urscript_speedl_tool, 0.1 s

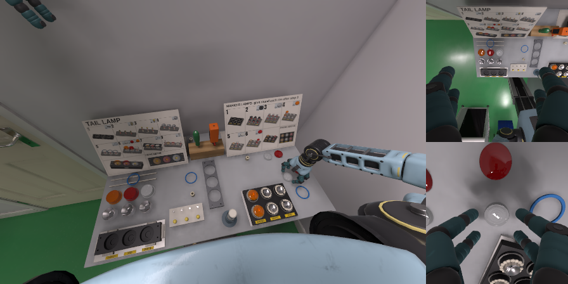R 391 668 287, 0 100 0, 51 0 -86, 50, tips 19 -33 131, 19 33 131, -19 33 131, -19 -33 131. L -360 69 304, 0 100 0, 98 0 18, 112, tips 19 66 131, 19 -66 131, -19 -66 131, -19 66 131. Base. Head -10 54. Camera 716, 0 81 59, 100 0 0

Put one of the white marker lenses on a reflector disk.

speedl(in_tool([-0.001, 0.000, 0.066, 0.00, 0.00, 0.00]), a=5) # right
rq_move(163) # right
set_thumb([0.000, 0.000, 0.000]) # right
set_index([0.000, 0.000, 0.000]) # right
set_middle([0.000, 0.000, 0.000]) # right
set_ring([0.000, 0.000, 0.000]) # right
speedl(in_tool([0.000, 0.000, 0.000, 0.00, 0.00, 0.00]), a=5) # left
rq_move(0) # left
set_thumb([0.000, 0.000, 0.000]) # left
set_index([0.000, 0.000, 0.000]) # left
set_middle([0.000, 0.000, 0.000]) # left
set_ring([0.000, 0.000, 0.000]) # left
set_base([0.000, 0.000, 0.00])
set_head([0.00, 0.00])
